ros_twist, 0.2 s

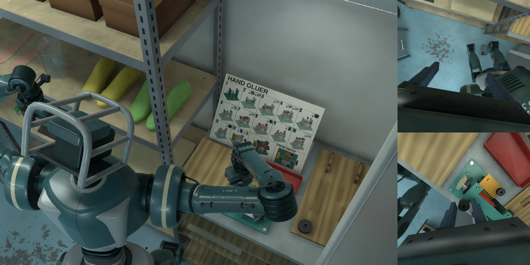R 250 -416 164, 0 0 -100, 54 -84 0, 33. L 229 221 432, 0 0 -100, -34 -94 0, 110. Base. Camera -504 -402 1421, 61 11 -79, 14 -99 -2

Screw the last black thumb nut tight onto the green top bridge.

right_twist: {linear: {x: -0.006, y: -0.002, z: 0.000}, angular: {x: 0.00, y: 0.00, z: 0.83}}
right_gripper: {position: 0.033}
left_twist: {linear: {x: 0.000, y: 0.000, z: 0.000}, angular: {x: 0.00, y: 0.00, z: 0.00}}
left_gripper: {position: 0.110}
cmd_vel: {linear: {x: 0.000, y: 0.000}, angular: {z: 0.00}}
